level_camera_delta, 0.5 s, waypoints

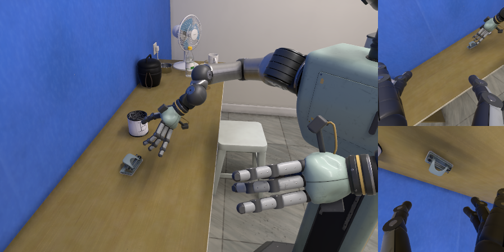R -149 551 859, -76 65 -8, 29 23 -93, 123, tips 0 -71 145, 23 104 128, 0 69 147, -23 54 146. L 122 332 366, -84 40 36, 53 43 73, 116, tips 0 67 145, 23 -103 129, 0 -67 146, -23 -103 129. Camera 724, 0 52 86, 100 -1 0

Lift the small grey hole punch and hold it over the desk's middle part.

R479583502475565490499t500501500i500500500m500500500r500500500 L500500500500500500501t500500500i500499500m500500500r500499500
